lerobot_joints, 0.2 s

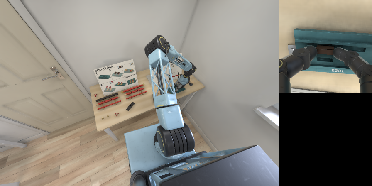R joints 4 66 -55 101 -111 -51 -10, 561 -460 44, 1 -3 -100, -15 99 -4, 28, tips 0 -28 176, 30 100 175, 0 24 178, -30 105 172. Torso joints 505. Base. Camera 10 183 906, 56 -16 -81, -27 -96 0
{"j1.pos": 4.5, "j2.pos": 66.2, "j3.pos": -54.5, "j4.pos": 101.0, "j5.pos": -111.2, "j6.pos": -51.3, "j7.pos": -9.5, "grip.pos": 19, "thumb_x.pos": 0.0, "thumb_y.pos": -27.5, "thumb_z.pos": 175.7, "index_x.pos": 30.3, "index_y.pos": 99.5, "index_z.pos": 174.6, "middle_x.pos": 0.0, "middle_y.pos": 24.1, "middle_z.pos": 177.6, "ring_x.pos": -30.3, "ring_y.pos": 104.6, "ring_z.pos": 172.4, "t1.pos": 504.6, "forward.pos": 0.0, "left.pos": 0.0, "turn_left.pos": 0.0}

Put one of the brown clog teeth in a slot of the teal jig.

{"j1.pos": 4.4, "j2.pos": 66.6, "j3.pos": -54.5, "j4.pos": 100.6, "j5.pos": -111.5, "j6.pos": -51.5, "j7.pos": -9.0, "grip.pos": 9, "thumb_x.pos": 0.0, "thumb_y.pos": -23.2, "thumb_z.pos": 174.1, "index_x.pos": 30.3, "index_y.pos": 99.3, "index_z.pos": 174.7, "middle_x.pos": 0.0, "middle_y.pos": 16.7, "middle_z.pos": 175.5, "ring_x.pos": -30.3, "ring_y.pos": 109.4, "ring_z.pos": 169.0, "t1.pos": 504.7, "forward.pos": 0.0, "left.pos": 0.0, "turn_left.pos": 0.0}
